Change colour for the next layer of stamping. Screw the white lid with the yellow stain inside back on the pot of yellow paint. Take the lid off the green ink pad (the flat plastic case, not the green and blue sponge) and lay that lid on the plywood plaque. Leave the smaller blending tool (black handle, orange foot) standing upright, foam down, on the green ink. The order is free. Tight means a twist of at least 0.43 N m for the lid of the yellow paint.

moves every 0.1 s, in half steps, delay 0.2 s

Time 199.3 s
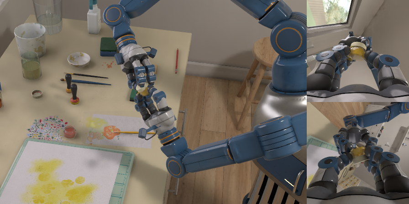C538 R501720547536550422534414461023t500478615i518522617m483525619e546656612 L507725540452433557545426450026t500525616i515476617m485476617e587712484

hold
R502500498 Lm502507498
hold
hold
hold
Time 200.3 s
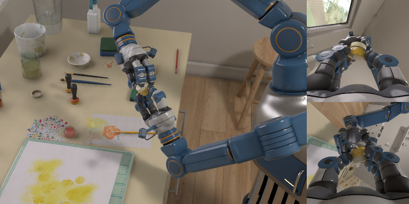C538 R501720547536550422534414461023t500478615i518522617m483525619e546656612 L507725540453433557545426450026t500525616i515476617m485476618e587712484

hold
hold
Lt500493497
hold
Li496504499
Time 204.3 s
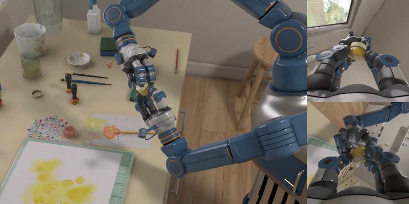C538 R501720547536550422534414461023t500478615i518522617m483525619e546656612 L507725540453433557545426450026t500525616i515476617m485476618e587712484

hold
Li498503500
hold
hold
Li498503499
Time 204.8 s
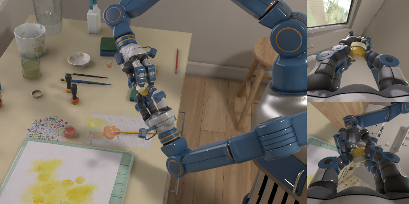C538 R501720547536550422534414461023t500478615i518522617m483525619e546656612 L507725540453433557545426450026t500525616i515477617m485476617e587712484

hold
hold
hold
hold
Li497502499
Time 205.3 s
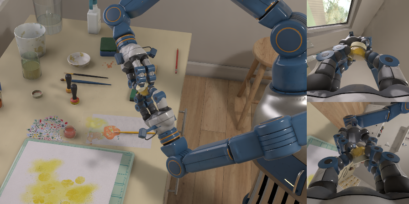C538 R501720547536550421534414461023t500478615i518522617m483525619e546656612 L507725540452433557545426450026t500525616i515477618m485477617e587712484

hold
hold
Lt500493498
Lt500493498i497502499
Lt500493497
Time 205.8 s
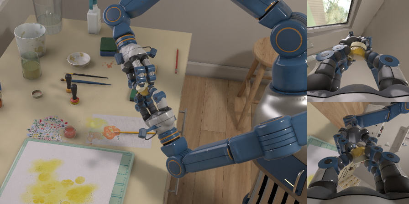C538 R501720547536550421534414461023t500478615i518522617m483525619e546656612 L507725540453433557545426450026t500525616i515477618m485476617e587712484

hold
Rt500503499
Rt500501499i498499499m501496497
Rt500497500i498502500m501499498
Rt500494501i498504500m502501499 Lm501507496
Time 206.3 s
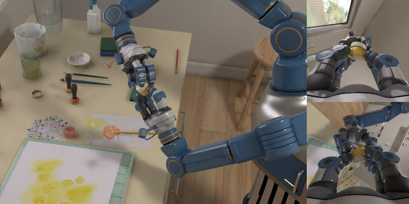C538 R501720547536550422534414461023t500478615i518522617m483525619e546656612 L507725540453433557545426450026t500525616i515476617m485476618e587712484

Lt500494497
Rt500494502i497504501m502500499
Rt500495502
Rt500496501i497503500 Li497503499
hold
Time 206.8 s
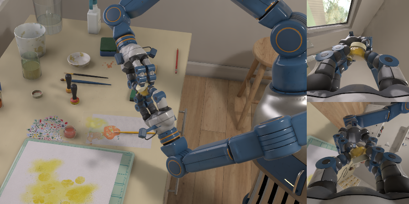C538 R501720547536550421534414461029t500474615i517525617m484526618e546656612 L507725540453433557545426450026t500524616i515476617m485476617e587712484

R500498500m501499499 Lt500495498
R500498502 Li497504499m501508497
R499498504i499500500
R497496505t500501500
R497496507i499499501 Li498504498
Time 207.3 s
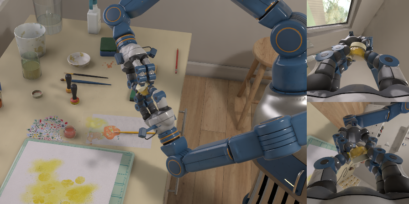C538 R501719547536550421534414461035t500470616i515528617m485527617e546656612 L507725540453433557545426450026t500524615i515476617m484476617e587712484

R498496509t500502500i499498501m500498500 Lt500496498i498505498
R498494509 Lm502509497
R498494509i500497500
R497496507i501498499m499500500 Lt500495499i499505498m503508497
Ri501499499 Lt500495499m503508496
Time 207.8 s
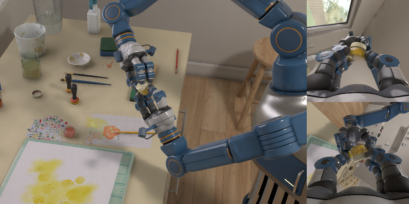C538 R501718549536550421534414462033t500471616i514528618m485526617e546656612 L507725540453433557545426450026t500525615i514476617m484476617e587712484

hold
hold
hold
Lm502507496
Li499504499
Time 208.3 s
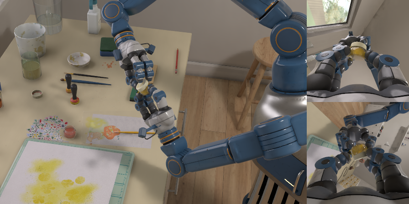C538 R500718549536550421534414461031t500472616i515526617m485526617e546656613 L507725540453433557545426450026t500525616i515477617m485477618e587712484

hold
hold
hold
Lt500494498
Lm503507496
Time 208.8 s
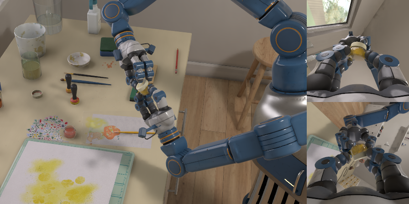C538 R500718549536550421534414462031t500472616i515526617m485526617e546656613 L507725540453433557545426450026t500525616i515477617m485477617e587712484

hold
Lt500494497
hold
Li499503498
hold
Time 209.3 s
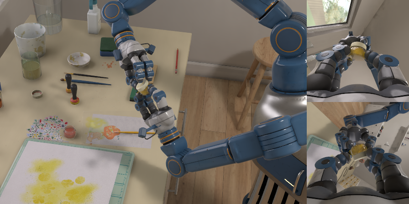C538 R500718549536550421534414462031t500472616i515526617m485526617e546656613 L507725540453433557545426450026t500525616i515477617m485476617e587712484

Lt500495498m502508497
Li498503499
hold
hold
Lm502509496
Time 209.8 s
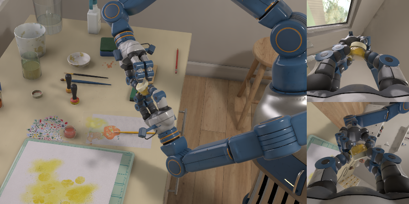C538 R500718549536550421534414462031t500472616i515526617m485526617e546656613 L507725540453433557545426450026t500525616i516476617m485476617e587712484

hold
Lm501509496
Li497504499
hold
hold
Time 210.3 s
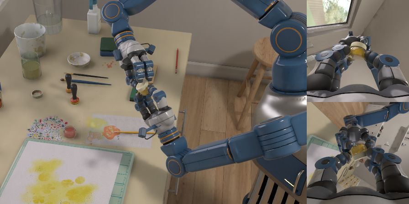C538 R500718549536550421534414462031t500472616i515526617m485526617e546656613 L507725540453433557545426450026t500525616i516476617m485476617e587712484

Lt500496499i498504499
hold
hold
hold
hold
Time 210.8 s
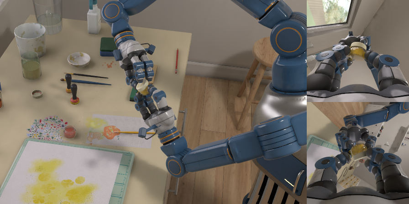C538 R500718549536550421534414462031t500472616i515526617m485526617e546656613 L507725540453433557545426450026t500525616i515476617m484476617e587712484

hold
hold
Lt500495498
Lm502508496
hold
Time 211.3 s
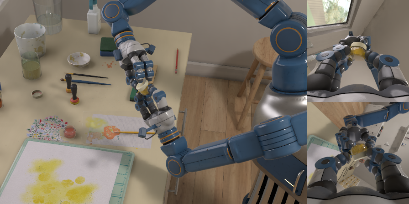C538 R500718549536550421534414462031t500472616i515526617m485526617e546656613 L507725540453433557545426450026t500525616i515477617m484477617e587712484

hold
Lm503508496
hold
hold
Li499503499
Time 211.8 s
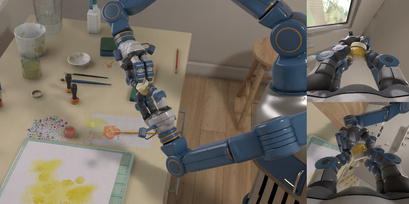C538 R500718549536550421534414462031t500472616i515526617m485526617e546656613 L507725540453433557545426450026t500525616i515477617m485477617e587712484

hold
hold
hold
hold
hold
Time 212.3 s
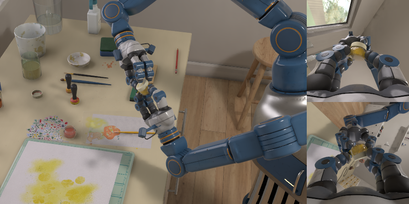C538 R500718549536550421534414462031t500472616i515526617m485526617e546656613 L507725540453433557545426450026t500525616i515477617m485477617e587712484

hold
Lt500494497
hold
Li498502498
Lt500495498
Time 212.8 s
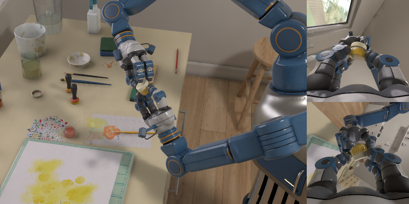C538 R500718549536550421534414462031t500472616i515526617m485526617e546656613 L507725540453433557545426450026t500525616i515477617m485476617e587712484

hold
Li498503499
hold
hold
Lm502509496
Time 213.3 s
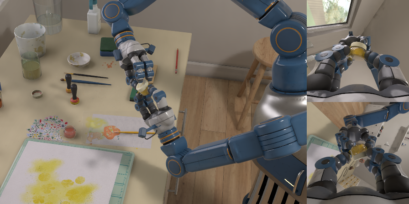C538 R500718549536550421534414462031t500472616i515526617m485526617e546656613 L507725540453433557545426450026t500525615i515476617m485476617e587712484

Lt500495499
hold
hold
Li498503500
hold
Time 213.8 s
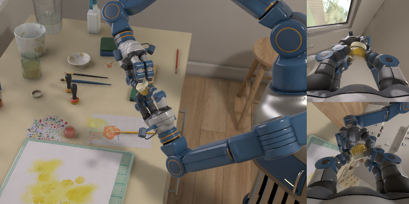C538 R500718549536550421534414462031t500472616i515526617m485526617e546656613 L507725540453433557545426450026t500525616i515476617m485476617e587712484

hold
Lm502509496
hold
Lt500495498
hold
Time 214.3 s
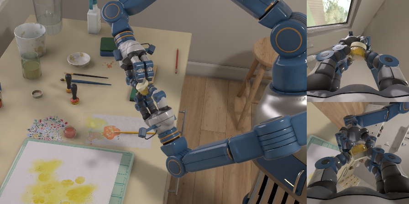C538 R500718549536550421534414462031t500472616i515526617m485526617e546656613 L507725540453433557545426450026t500525616i515476618m485476617e587712484

Li497503499
hold
hold
hold
Li498503498
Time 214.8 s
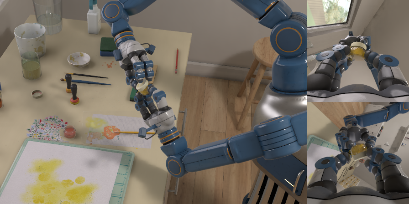C538 R500718549536550421534414462031t500472616i515526617m485526617e546656613 L507725540453433557545426450026t500525616i515476618m485476617e587712484

hold
hold
hold
hold
hold
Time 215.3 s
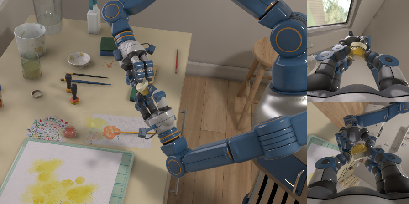C538 R500718549536550421534414462031t500472616i515526617m485526617e546656613 L507725540453433557545426450026t500525616i515476617m485476617e587712484

Lt500495497m502509495
hold
hold
Li498503499
hold
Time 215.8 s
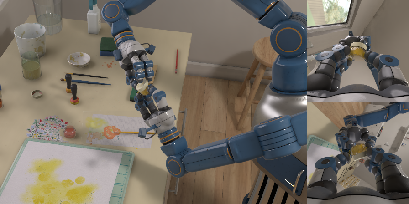C538 R500718549536550421534414462031t500472616i515526617m485526617e546656613 L507725540453433557545426450026t500525616i515476617m485476617e587712484

hold
hold
Lt500495499
hold
hold
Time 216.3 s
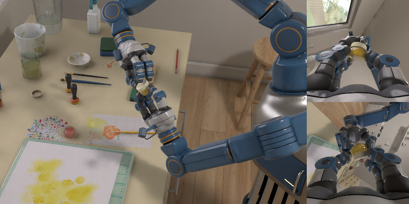C538 R500718549536550421534414462031t500472616i515526617m485526617e546656613 L507725540453433557545426450026t500525615i515476617m485476617e587712484

Lm503509496
Li499503500
hold
hold
hold
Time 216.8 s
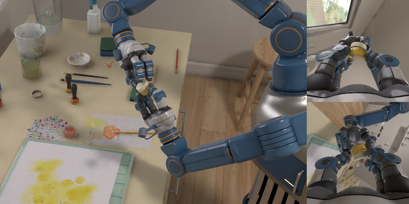C538 R500718549536550421534414462031t500472616i515526617m485526617e546656613 L507725540453433557545426450027t500525616i515477617m485476617e587712484

hold
Li498502499
hold
hold
hold
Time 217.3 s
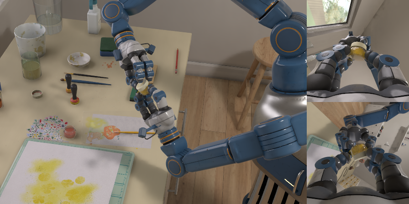C538 R500718549536550421534414462031t500472616i515526617m485526617e546656613 L507725540453433557545426450026t500525616i515477618m485476617e587712484

Li498502499
hold
hold
hold
Li498502499
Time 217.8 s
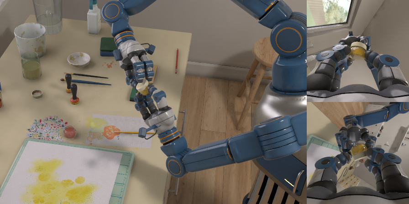C538 R500718549536550421534414462031t500472616i515526617m485526617e546656613 L507725540453433557545426450026t500525616i515477618m485476617e587712484

hold
Lt500494498
hold
hold
hold
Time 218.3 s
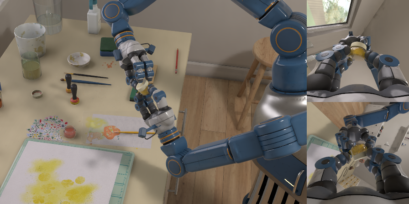C538 R500718549536550421534414462031t500472616i515526617m485526617e546656613 L507725540453433557545426450026t500525616i515477617m485476617e587712484

hold
hold
Li497502499m502510496
hold
hold
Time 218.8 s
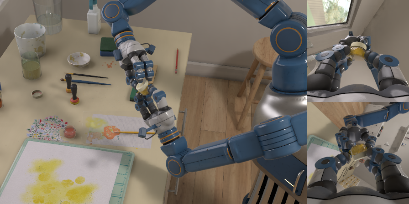C538 R500718549536550421534414462031t500472616i515526617m485526617e546656613 L507725540453433557545426450026t500525616i515476617m485476617e587712484

Li498502499
hold
hold
hold
Li498503499
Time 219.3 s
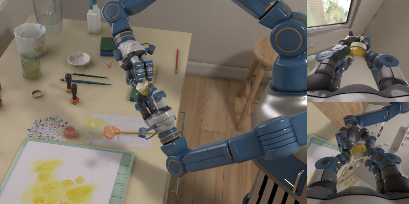C538 R500718549536550421534414462031t500472616i515526617m485526617e546656613 L507725540453433557545426450026t500525616i515476617m485476618e587712484

Lt500495497
hold
hold
Li499503499
Lt500495498m503509495
